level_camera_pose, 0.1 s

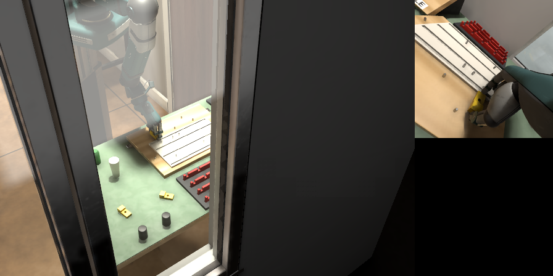R -193 1236 1440, 4 100 2, 60 -1 -80, 28, tips 15 16 124, 15 76 125, 6 44 69. Base. Camera 1257, 1 66 75, 100 -1 0
R452809610504600502560499420028t500500500i500500500m500500500 B500500500

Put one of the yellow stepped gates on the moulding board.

R452809610504600502560499420029t500498500i500501500m500500501
